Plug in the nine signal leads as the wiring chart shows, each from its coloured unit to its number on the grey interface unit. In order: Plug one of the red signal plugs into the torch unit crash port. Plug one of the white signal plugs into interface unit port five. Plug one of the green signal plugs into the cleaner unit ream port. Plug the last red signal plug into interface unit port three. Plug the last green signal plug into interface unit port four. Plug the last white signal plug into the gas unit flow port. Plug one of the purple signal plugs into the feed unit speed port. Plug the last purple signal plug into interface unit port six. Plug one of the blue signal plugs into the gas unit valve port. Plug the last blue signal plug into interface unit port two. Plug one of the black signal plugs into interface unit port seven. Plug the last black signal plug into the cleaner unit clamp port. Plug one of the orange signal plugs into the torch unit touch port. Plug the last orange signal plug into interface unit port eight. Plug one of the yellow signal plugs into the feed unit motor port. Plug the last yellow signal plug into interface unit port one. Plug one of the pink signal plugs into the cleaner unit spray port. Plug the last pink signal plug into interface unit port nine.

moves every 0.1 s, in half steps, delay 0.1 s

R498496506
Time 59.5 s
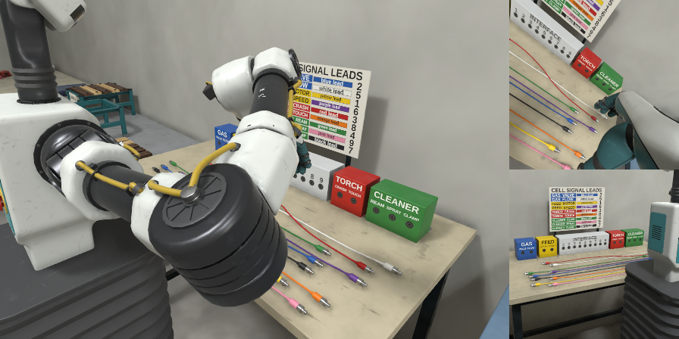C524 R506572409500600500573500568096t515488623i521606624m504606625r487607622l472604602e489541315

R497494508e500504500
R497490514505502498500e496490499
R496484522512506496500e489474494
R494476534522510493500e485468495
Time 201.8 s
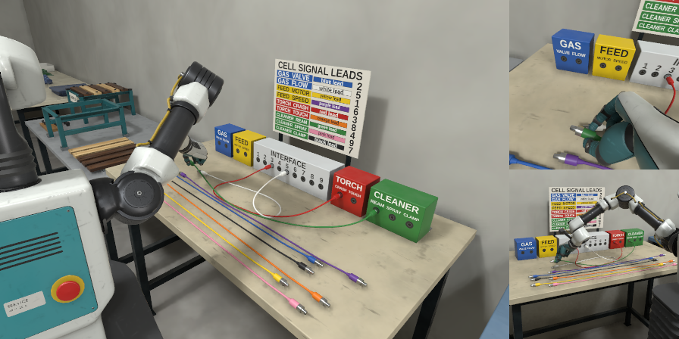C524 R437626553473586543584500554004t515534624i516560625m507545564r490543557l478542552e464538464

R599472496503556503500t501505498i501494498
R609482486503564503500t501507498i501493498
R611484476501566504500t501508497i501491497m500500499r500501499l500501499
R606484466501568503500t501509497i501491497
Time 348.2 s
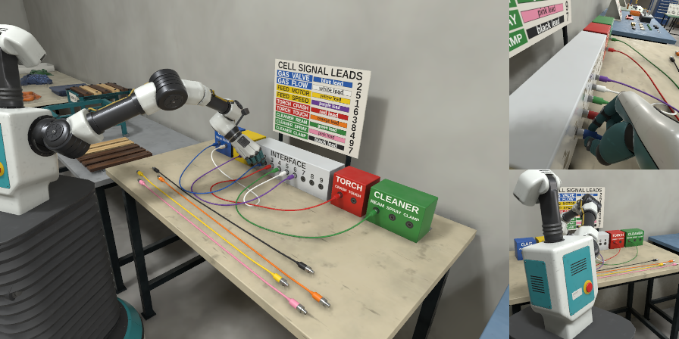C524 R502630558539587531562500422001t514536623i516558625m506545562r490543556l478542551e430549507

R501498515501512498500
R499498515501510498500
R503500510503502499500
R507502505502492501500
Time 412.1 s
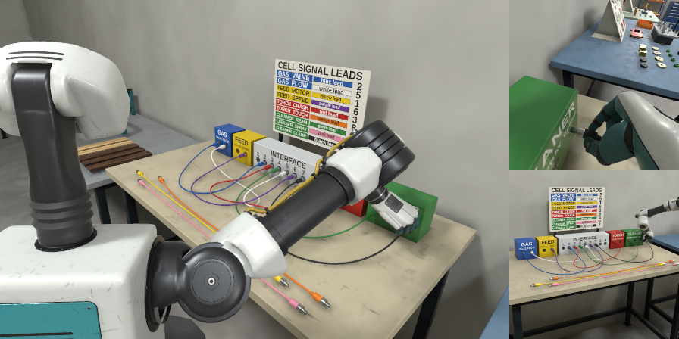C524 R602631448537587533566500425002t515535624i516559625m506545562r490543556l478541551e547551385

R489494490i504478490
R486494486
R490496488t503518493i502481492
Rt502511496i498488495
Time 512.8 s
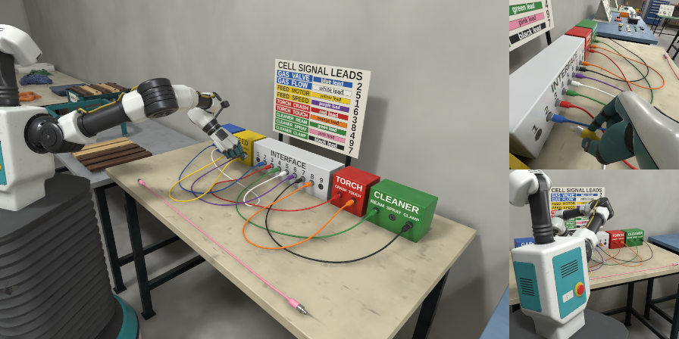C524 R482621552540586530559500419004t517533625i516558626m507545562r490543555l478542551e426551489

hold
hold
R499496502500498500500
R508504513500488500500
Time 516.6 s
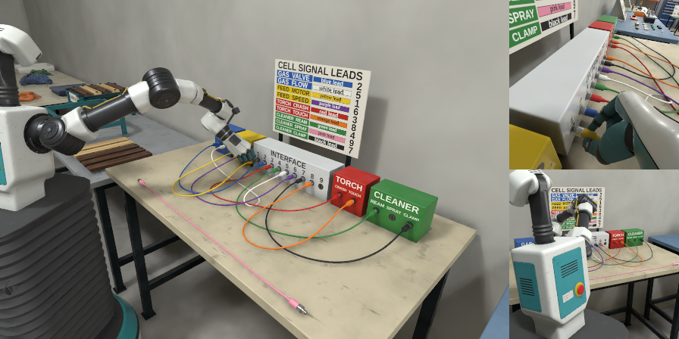C524 R493630565539587532564500423003t516535624i517559626m507545563r490543555l478542551e423548511

R508500496502494501500t503526488i504471486
R507500498t503529487i502467483
R503498503500502500500t505531485i505465481
R499496508500512500500i506466481
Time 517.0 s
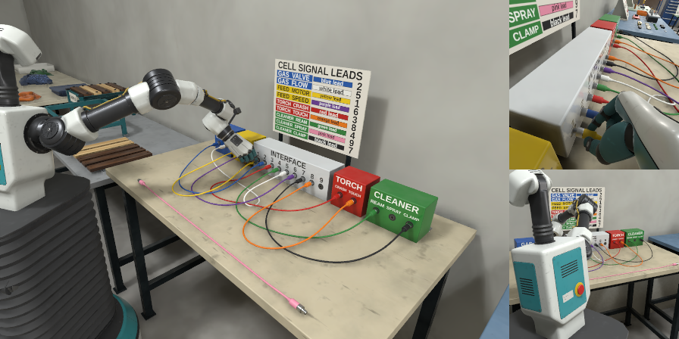C524 R494631564538587533565501424002t514535624i517558626m507545563r490543555l478542551e423549510

R498496512500518500500t507532484
R497496514501516498500
R501494509501506498500
R507492505500494500500
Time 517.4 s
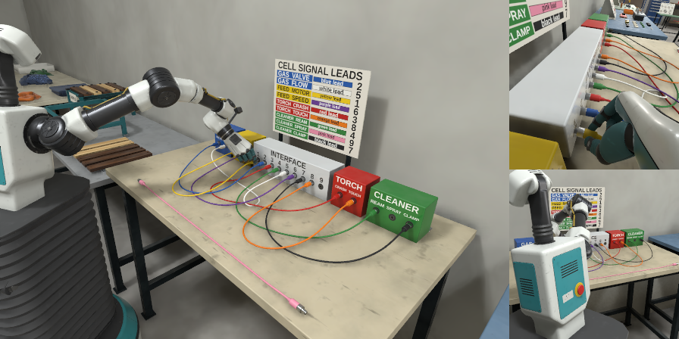C524 R494631566541587529557500418001t514537623i516559626m507545563r490543555l478542551e422549517

hold
R506494502
hold
Rt509531485
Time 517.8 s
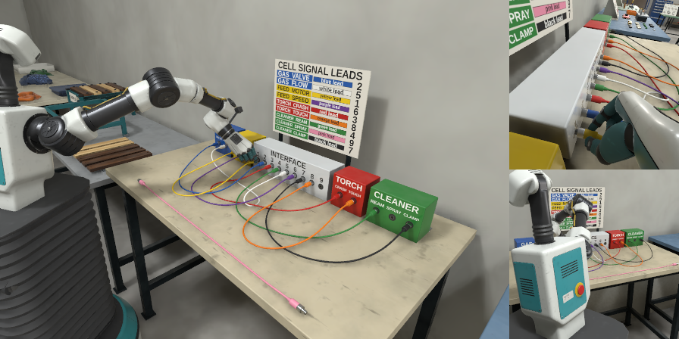C524 R495630565540587530560500420001t513536623i516559626m507545563r490543555l478542551e422549515

R502496505
R505496504503496499500
R508494503503492499500
R509494503
R505496508501502498500t510531485
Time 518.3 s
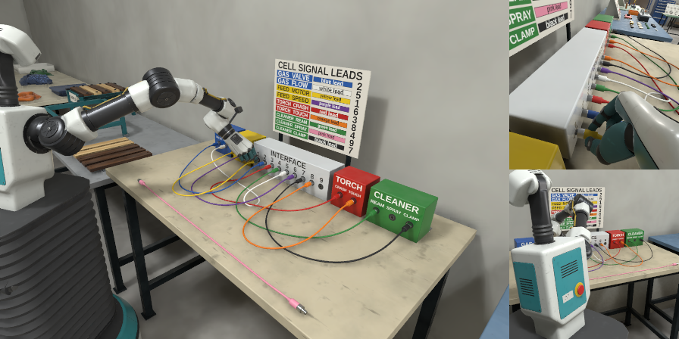C524 R495630565539587531562500422001t513536623i516559626m507545563r490543555l478542551e423549514

R503498514501508498500
R501500515501512498500
R502502511
R504502506503496499500t511531485i507467482
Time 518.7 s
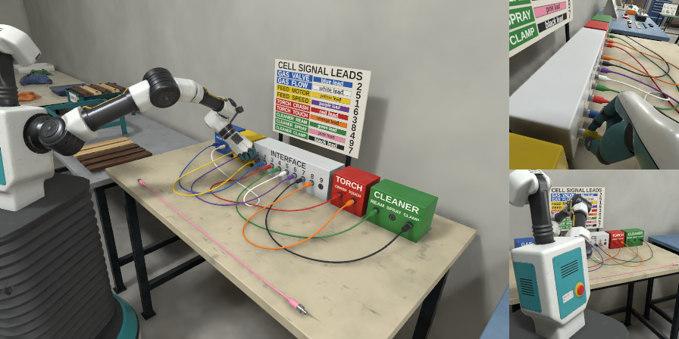C524 R495630566541587528557500418000t513537623i516559626m507545563r490543555l478542551e421549518

R508502501502488501500
R510502497502486501500
hold
R504500506501502498500
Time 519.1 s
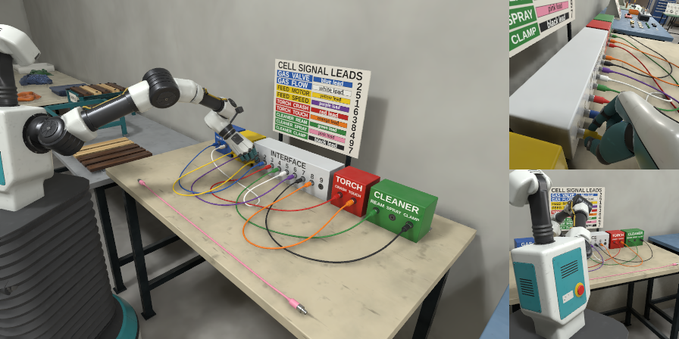C524 R495630566539587532563501422001t514536624i516558625m507545563r490543555l478542551e423549514

R501498509501506498500
hold
R502498505500502500500
hold
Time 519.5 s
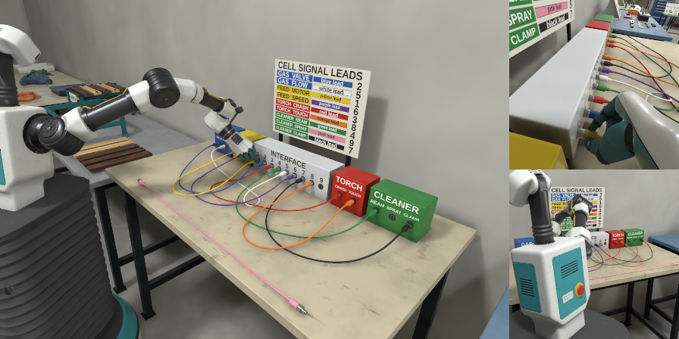C524 R495630566540586531560501420001t514536624i516558625m507545563r490543555l478542551e422549516

hold
R502500507501504498500t511531484
R499500508501508498500
R502500507501502498500
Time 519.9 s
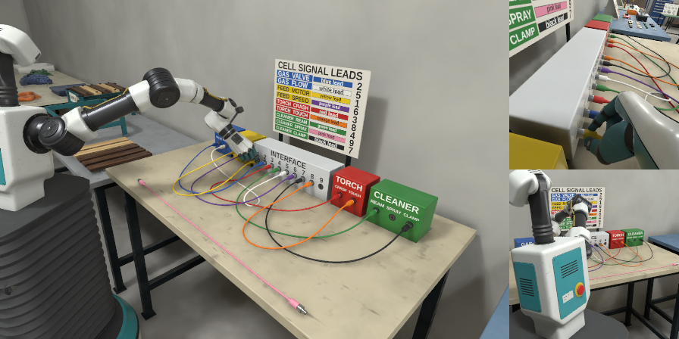C524 R495630566541587529559500419001t514536623i516559626m507545563r490543555l478542551e422549518

R503502503502494501500
R504502501
hold
hold
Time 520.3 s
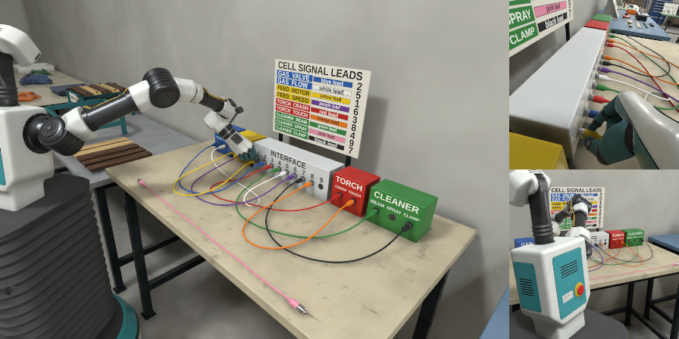C524 R495631566540587530560501420001t515536623i516559626m507545563r490543555l478542551e422549516

R500498500t506516494i503482493
R499496497t500499500i500499500
Rt500498500i500502500
R496494499t500497500i499504500
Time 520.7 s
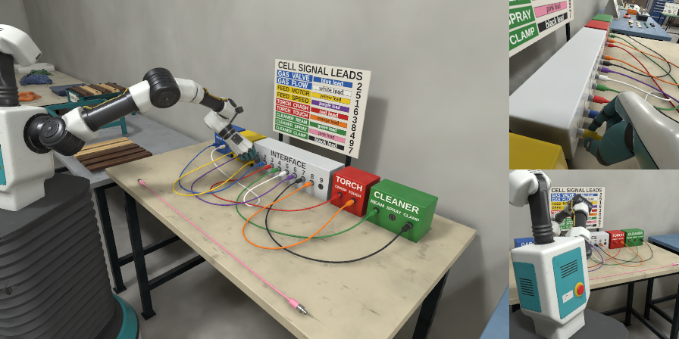C524 R495630566540587530560501420004t514534624i515560626m507545563r490543555l478542551e422549515

R491476495t501493500i500507499m500500502r500499502l500499501
R487456489t501492500i499507499m500499506r500498506l501497503
R478440479500494500500t501495501i500505500m500499504r500498504l501498506
R471440468500490500500i500501500m500499507r500498507l501499504
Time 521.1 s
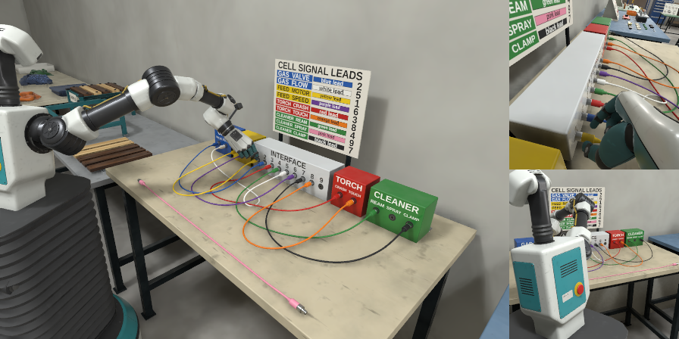C524 R493624564539587531561501421015t515527624i515568625m507544567r490541560l478540554e422546509

R475446451499500502500l500500502
R485458435499516504500m500500505r500499505l500500502
R504476425500538506500r500500502
R516494421500558506500m499500502r500500502
